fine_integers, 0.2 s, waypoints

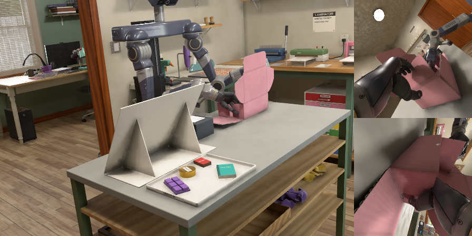R 547 3 885, 78 3 -63, -4 100 0, 0, tips 13 39 124, 22 51 125, 4 51 124, -14 49 122, -28 49 109. L 483 238 980, 35 -62 -70, -12 71 -70, 64, tips 15 -8 124, 20 -87 125, 4 -86 125, -13 -86 122, -27 -89 109. Base. Camera 1661 -1440 1385, -71 65 -27, 69 71 -9
54745,252,88533,-382,22470,231,0,1307,3883,12382,2174,5116,12527,407,5098,12434,-1364,4907,12204,-2799,4871,10889,48311,23823,97984,-3601,26309,-10403,6367,1479,-786,12441,2031,-8690,12508,402,-8615,12547,-1270,-8627,12204,-2734,-8879,10930,0,0,0

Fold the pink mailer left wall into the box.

54965,210,87919,-391,22373,227,20,1571,6925,10958,1947,3238,11544,443,4625,12199,-1191,4288,11884,-2761,4747,10835,48392,21566,96122,-3167,26825,-9962,6791,1479,-654,12441,2131,-9092,12461,403,-8770,12547,-1270,-8810,12204,-2729,-9021,10837,17,-5,-2
